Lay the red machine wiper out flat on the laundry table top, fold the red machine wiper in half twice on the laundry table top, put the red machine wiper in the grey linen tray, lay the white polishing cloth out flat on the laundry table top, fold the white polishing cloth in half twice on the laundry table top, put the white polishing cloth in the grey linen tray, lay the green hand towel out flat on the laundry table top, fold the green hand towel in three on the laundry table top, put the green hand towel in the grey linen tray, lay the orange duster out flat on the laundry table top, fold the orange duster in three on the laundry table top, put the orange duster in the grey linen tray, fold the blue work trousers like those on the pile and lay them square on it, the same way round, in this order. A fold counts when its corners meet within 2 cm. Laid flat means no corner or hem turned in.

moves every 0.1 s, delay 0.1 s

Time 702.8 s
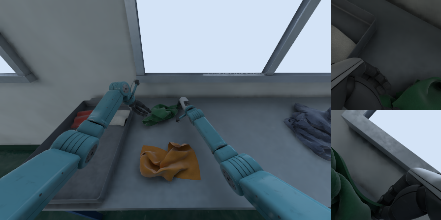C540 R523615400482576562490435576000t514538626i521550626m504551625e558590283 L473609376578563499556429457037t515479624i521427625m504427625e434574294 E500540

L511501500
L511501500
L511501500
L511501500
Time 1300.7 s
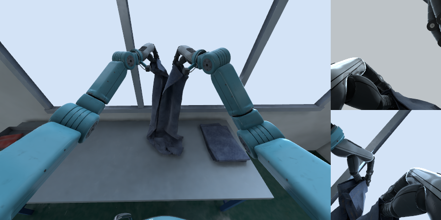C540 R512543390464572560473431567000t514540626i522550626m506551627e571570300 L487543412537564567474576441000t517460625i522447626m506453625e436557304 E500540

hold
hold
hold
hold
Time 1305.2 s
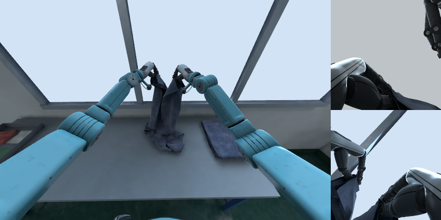C540 R514565401462567564474426562000t514540626i522550626m506551627e571577296 L485566416538562569475578443000t517460625i522447626m506453626e438564302 E500540

R500520499e499524501 L501520500e499525501
R500520499e500524501 L500521500e499526501
R500521500e500524501 L500521500e499526501
R500522500e499524501 L500522500e498527501
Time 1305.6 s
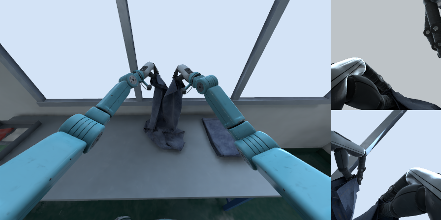C540 R514565400462567564474426562000t514540626i522550626m506551627e571578295 L485566415538562569475578443000t517460625i522447626m506453626e438566302 E500540

R500523500e499525501 L500523500e498527501
R500522500e500525501 L499523500e499528501
R500522500e500525501 L500522500e499528501
R500522500e500525502 L500522500e499528501
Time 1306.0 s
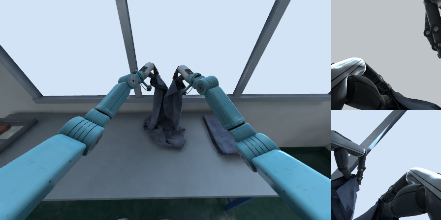C540 R514565398462567564474426562000t514540626i522550626m506551627e571579294 L485566413538562569475579443000t517460625i522447626m506453626e437568301 E500540

R500522500e500525502 L500521500e498528501
R500522499e499526501 L500522500e498528501
R500520499e499525502 L500520499e498528501
R500516499e499523503 L500516499e499527502
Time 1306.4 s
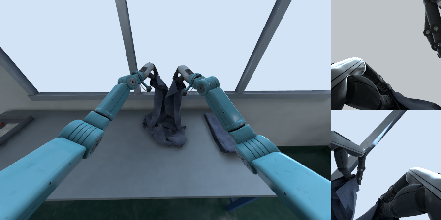C540 R514565396462567564474426562000t514540626i522550626m506551627e570581293 L485566412538562569475579443000t517460625i522447626m506453626e437570299 E500540

R500510500e499518504 L500510499e499521502
L500504499501500500500e499511501
R500500499 Le499503500
hold
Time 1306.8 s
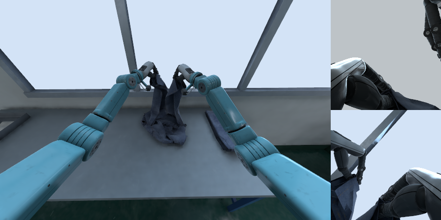C540 R514563395462567564474426562000t514540626i522550626m506551627e570581292 L485563410538562569475579443000t517460625i522447626m506453626e436571298 E500540

hold
hold
hold
hold
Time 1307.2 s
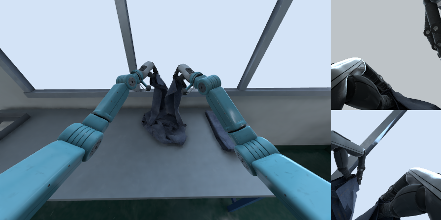C540 R514563394462567564474426562000t514540626i522550626m506551627e570581292 L485563410538561569475579444000t517460625i522447626m506453626e436571298 E500540

hold
hold
hold
hold
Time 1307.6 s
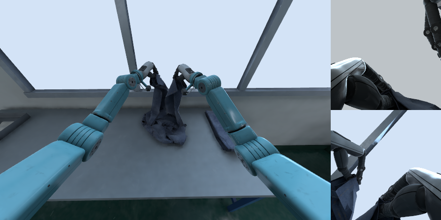C540 R514563395462567564474426562000t514540626i522550626m506551627e570581293 L485563410538561569475579444000t517460625i522447626m506453626e436571298 E500540

L500500500
hold
R499504497 L500498499
R497514488499502500500e505510492 L497492497499500500500
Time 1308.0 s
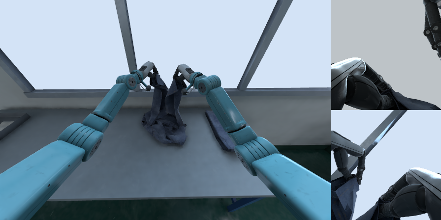C540 R514563394462567565474426562000t514540626i522550626m506551627e570582292 L485563410538561569475579444000t517460625i522447626m506453626e436571298 E500540

R495524480498503499500e510516487 L495487496498501500500
R493528476498503499500e508520484 L494484495498502501500
R493529476498503499500 L494484496499502501500
R493528477498503499500 L494484497499502501500
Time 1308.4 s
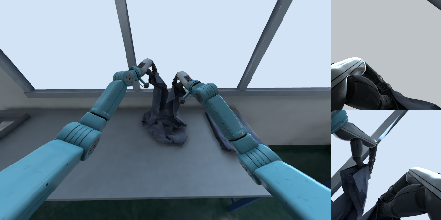C540 R512573386466568564476427565000t514540626i522550626m506551627e573590286 L483558408538563567473577443000t517460625i522447626m506453626e434570299 E500540

R494524479498503499500e498519483 L495486497
R497514488e501509491 L497492498499501500500
R500505496
R500501500
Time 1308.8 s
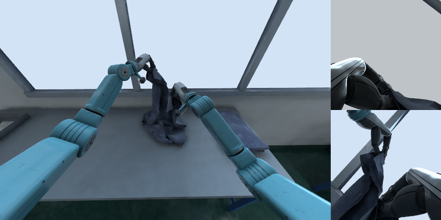C540 R510580380468570564478429567000t514540626i522550626m506551627e572595281 L482554407539564566472577442000t517460625i522447626m506453626e432568300 E500540

hold
hold
hold
hold
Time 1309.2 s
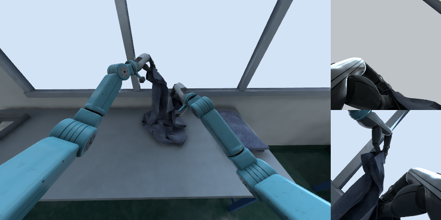C540 R510581379468570564478429567000t514540626i522550626m506551627e572595281 L482554407539564566472576442000t517460625i522447626m506453626e432568300 E500540

hold
B498500500
B488500500
B472500500
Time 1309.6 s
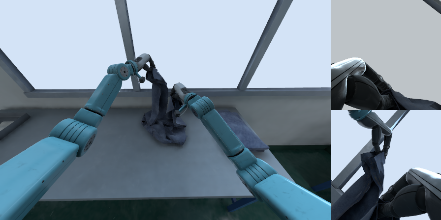C540 R510581379468570564478429567000t514540626i522550626m506551627e572595279 L482554407539564566472576442000t517460625i522447626m506453626e432568298 E500540

B457499500
B448499501
B446500501
B450500500
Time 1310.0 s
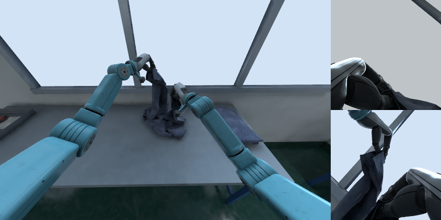C540 R510581380468570564478429567000t514540626i522550626m506551627e572595281 L482553407539564566472577442000t517460625i522447626m506453626e432568300 E500540

B459499500
B472499501
B488500500
hold
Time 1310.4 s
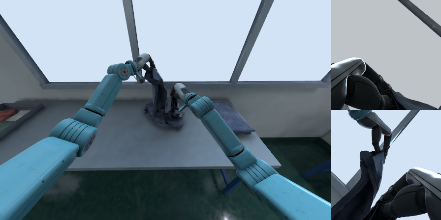C540 R510580380468570564478429567000t514540626i522550626m506551627e572595282 L482553407539564566472577442000t517460625i522447626m506453626e432568301 E500540

hold
hold
hold
hold
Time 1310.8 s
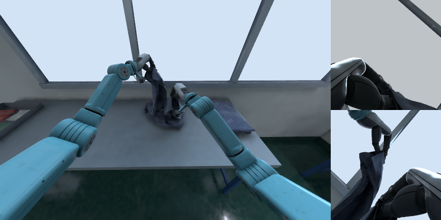C540 R510581379468570564478429567000t514540626i522550626m506551627e572595281 L482554407539564566472576442000t517460625i522447626m506453626e432568299 E500540

hold
hold
hold
hold
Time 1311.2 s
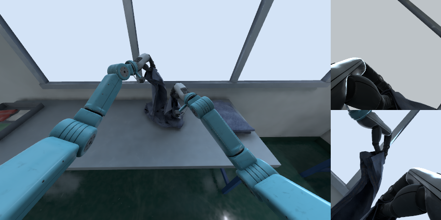C540 R510581379468570564478429567000t514540626i522550626m506551627e572595281 L482554407539564566472576442000t517460625i522447626m506453626e432568299 E500540

hold
hold
hold
hold
hold
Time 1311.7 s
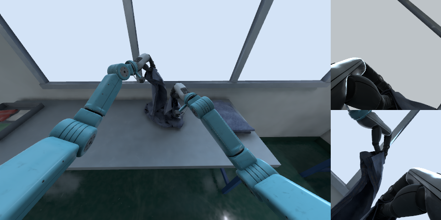C540 R510581379468570564478429567000t514540626i522550626m506551627e572595281 L482554407539564566472576442000t517460625i522447626m506453626e432568299 E500540

R500504500e498505499 L500503500e500504500
R500511500e495514499 L500511500e500512501
R500519500e493523499 L500520501e500522502
R500525501e493529498 L500526501e500527502
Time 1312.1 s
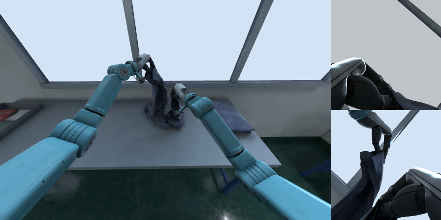C540 R510582379468570564478429567000t514540626i522550626m506551627e570598280 L482554406539564566472576442000t517460625i522447626m506453626e432570299 E500540

R500527501e493529498 L500527501e499528502
R500525500500500500500e495527499 L500524500e499527502
R500521500e496525501 L500521500e499526503
R500520500e496525501 L500521500e498526503
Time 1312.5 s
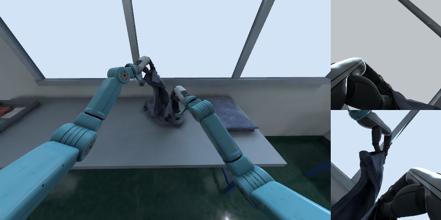C540 R510584377468570564478429567000t514540626i522550626m506551627e569599277 L482556404539564566472576442000t517460625i522447626m506453626e432571297 E500540

R500520500e496525501 L500520500e498526503
R500519499e497525501 L499519499e498525503
R500518499e496525501 L500517499e498525504
R500514499e496524504 L500513499e498523505
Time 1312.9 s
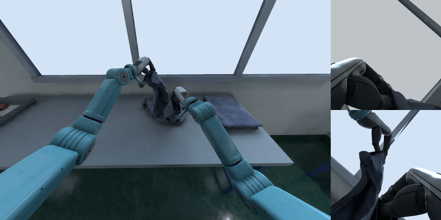C540 R510583374468570564478429567000t514540626i522550626m506551627e567600274 L482556401539564566472576442000t517460625i522447626m506453626e431573296 E500540

Re496516504 Le499515504
R500499500 L500499499
hold
hold
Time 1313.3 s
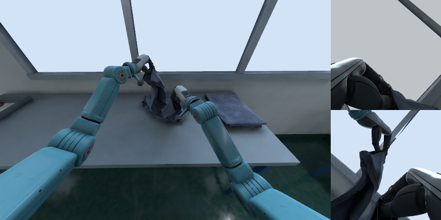C540 R510580371468570564478429567000t514540626i522550626m506551627e566601273 L482553399539564566472577442000t517460625i522447626m506453626e431573295 E500540

hold
hold
hold
hold
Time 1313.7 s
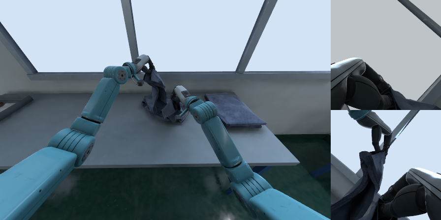C540 R510580371468570564478429567000t514540626i522550626m506551627e566601273 L482553399539564566472576442000t517460625i522447626m506453626e431574295 E500540

hold
hold
hold
hold
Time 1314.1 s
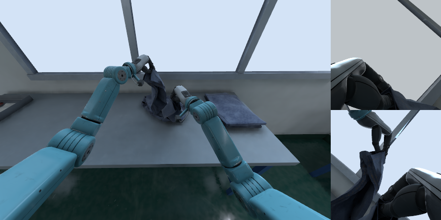C540 R510580371468570564478429567000t514540626i522550626m506551627e566601273 L482553399539564566472576442000t517460625i522447626m506453626e431574295 E500540

hold
hold
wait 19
Re504499501
Re517493506
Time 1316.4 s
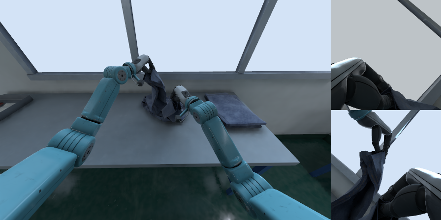C540 R510581371468570564478429567000t514540626i522550626m506551627e566601273 L482553399539564566472576442000t517460625i522447626m506453626e431574295 E500540

Re528487510
Re531483512
Re530480512
Re528478513
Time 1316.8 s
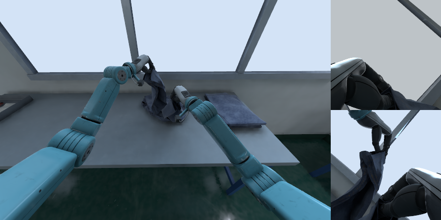C540 R510581371469570564478429567000t514540626i522550626m506551627e578594278 L482553399539564566472576442000t517460625i522447626m506453626e431574295 E500540

R500504494501500500500e522487505 L500499498
R500513481503501501500e513507488 L500496493499500500500
R499519470504502501500 L500493489498500501500e491500499
R498522466504502501500 L500492486e488498499
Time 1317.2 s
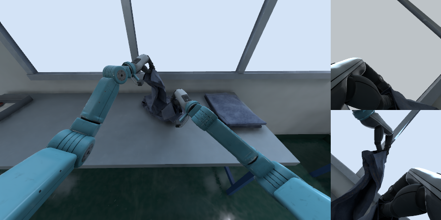C540 R510584366469568566479427565000t514540626i522550626m506551627e584592277 L482552397539565565472576441000t517460625i522447626m506453626e430574294 E500540

R497522467505502501500 L499492487499500501500
R497522468505502501500 L500494487498500501500
R498522468504502500500 L500493488498500501500
R498522468504502501500 L500492488
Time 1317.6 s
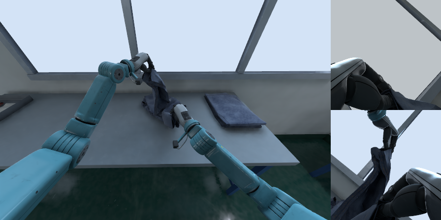C540 R509593353470563571482423561000t514540626i522550626m506551627e583604263 L482549392538567564471574439000t517460625i522447626m506453626e427574294 E500540

R498523468505503501500 L499492487498501501500
R498523468505503501500 L499492487
R497521470505502500500e488513455 L499492488498500501500
R498519473504502500500e487509459 L499495491
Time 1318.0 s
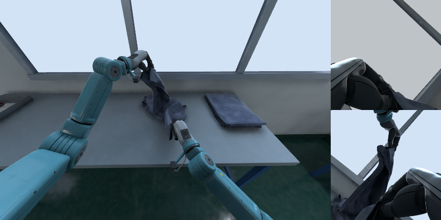C540 R508602339472558576485419556000t514540626i522550626m506551627e579612244 L481546386538569562469572438000t517460625i522447626m506453626e425574293 E500540

R498519476503503500500e483507459 L498496492
R497519476503504500500e484505463 L498497493499500500500
R496519476503504500500e492501471 L499497493
R497519476504503500500e497499475 L500497493
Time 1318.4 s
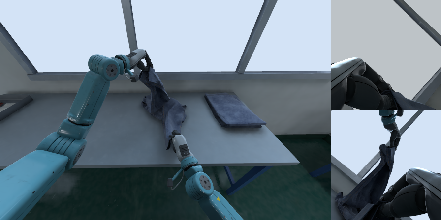C540 R508610329475554580487416553000t514540626i522550626m506551627e573615227 L481545383537570561469571437000t517460625i522447626m506453626e424575293 E500540

R497518477504503500500e498498477 L500497493499500501500
R496519475503503500500e500498482 L499498493
R497518475503503501500 L498497493499500500500
R497518476504503501500 L498498493499500500500
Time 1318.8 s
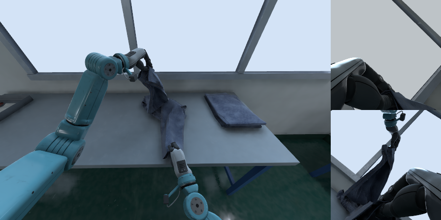C540 R506619318479549584490413549000t514540626i522550626m506551627e573614216 L480544380537571560469570436000t517460625i522447626m506453626e423575293 E500540

R498514481503503500500 L499497495
R499508490 L500499497
R499502497
L500500500
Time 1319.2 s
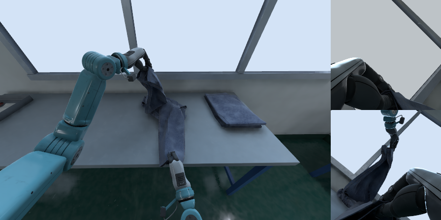C540 R506622313481547586492412546000t514540626i522550626m506551627e574614215 L480543378537572560469570435000t517460625i522447626m506453626e422575292 E500540

hold
hold
hold
R500500500501500500500
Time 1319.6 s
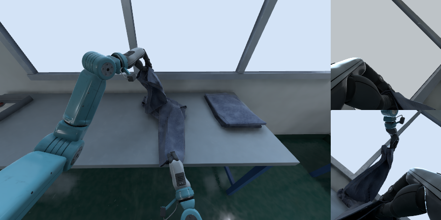C540 R505622313481547586492412547000t514540626i522550626m506551627e574614215 L480543378537572560469570435000t517460625i522447626m506453626e422575292 E500540

hold
hold
hold
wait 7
R500507498500501500500
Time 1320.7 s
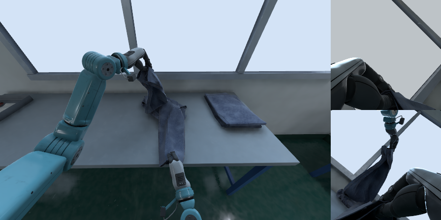C540 R505622313481547587492411546000t514540626i522550626m506551627e574614215 L480543378537572560469570435000t517460625i522447626m506453626e422575292 E500540

R500514495500502500500
R500516494500502500500
R500515495500502500500
R500515494499503500500
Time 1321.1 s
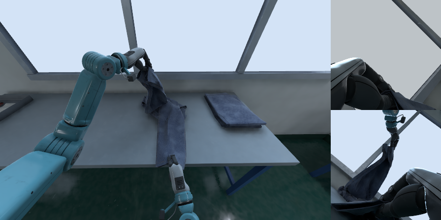C540 R506628311484546587493411546000t514540626i522550626m506551627e573614216 L480543378537572560469570435000t517460625i522447626m506453626e422575292 E500540

R499514493
R499513492500502500500
R500512493500502500500
R501508495500502500500
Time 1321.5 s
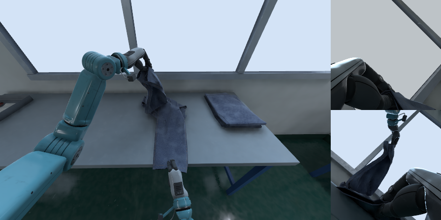C540 R506634308486547587495412546000t514540626i522550626m506551627e572614215 L480543378537572560469570435000t517460625i522447626m506453626e422575292 E500540

hold
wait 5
Rt505536484
Rt504525490i498486494m499493495
R500501499t502506497i499500498m499502498
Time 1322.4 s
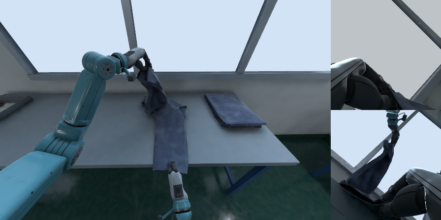C540 R506635308487547587495412546000t514540626i524550626m506551626e572614215 L480543378537572560469570435000t517460625i522447626m506453626e422575292 E500540

Rt501494499i497507499m498508499
Rt501494498i496510499m499508499
Rt501493499i497509500m499507500
Ri499504500m500502500
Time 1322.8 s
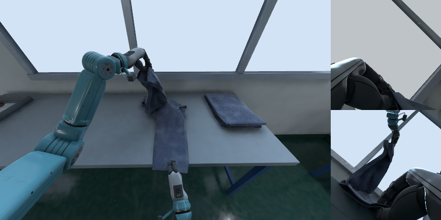C540 R506635307487547587495412547008t515536624i521558625m504559625e572614215 L480543378537572560469570435000t517460625i522447626m506453626e422575292 E500540

Rt500499500i500500501
Rt500496500i501503500m500503500
Rt500496500i501504500m500505500
R500501500
hold
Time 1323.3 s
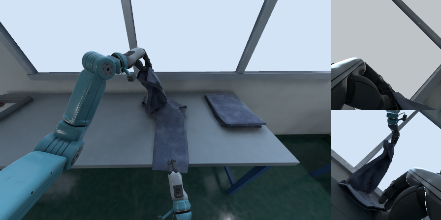C540 R506635307487547587495412547019t515530624i521564625m504564625e572614215 L480543378537571560469570435000t517460625i522447626m506453626e422575292 E500540

Rt500496500i500503500m500503500
Rt500494500i500505500m500505500
Ri500505500
R500501500
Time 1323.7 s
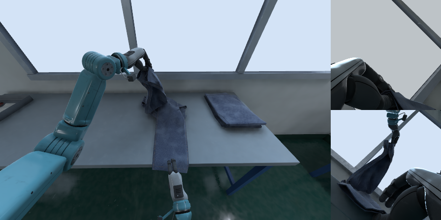C540 R506635307487547587495412547026t515527624i521567625m504567625e572614215 L480543378537572560469570435000t517460625i522447626m506453626e422575292 E500540

R500501498t500497500i500503500m500503500
R501500490
R502499483t500497500i500503500m500503500
R502500480
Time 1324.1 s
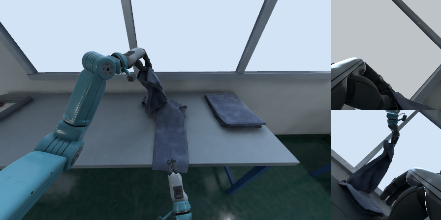C540 R506635305487547587495412547034t515522624i521571625m504572625e573614213 L480543378537572560469570435000t517460625i522447626m506453626e422575292 E500540

R501500480t500497500i500503500m500503500
R501500480
R502500482
R501500489
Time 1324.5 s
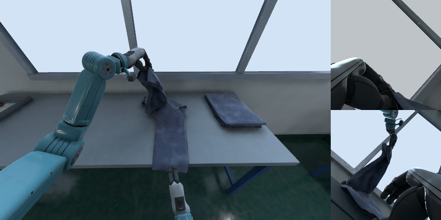C540 R507635297487547587495412547040t515520624i521574625m504575625e575613209 L480543378537571560469570435000t517460625i522447626m506453626e422575292 E500540

hold
hold
hold
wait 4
R503484501499495502500t501499500i500501500m500501500e513496495
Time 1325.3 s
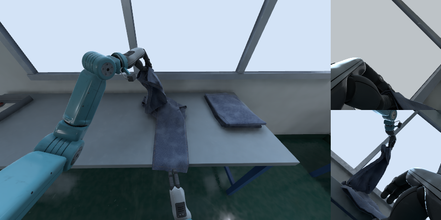C540 R507635295487547587495412547041t515519624i521575625m504575625e575612208 L480543378537572560469570435000t517460625i522447626m506453626e422575292 E500540

R506467502497489504500t501497500i500503500m500503500e526491493
R508459501497487504500t500494500i500505500m500505500
R507459503497487504500
R504460513498488503500
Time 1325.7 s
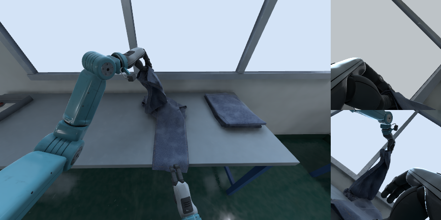C540 R508625295475549583493413549046t515516624i521578625m504578625e583609205 L480543378537571560469570436000t517460625i522447626m506453626e422575292 E500540

R502461524498490502500
R501462529498491502500e502504517
R502461530498491502500e512504535
R502461530498490502500e524499554
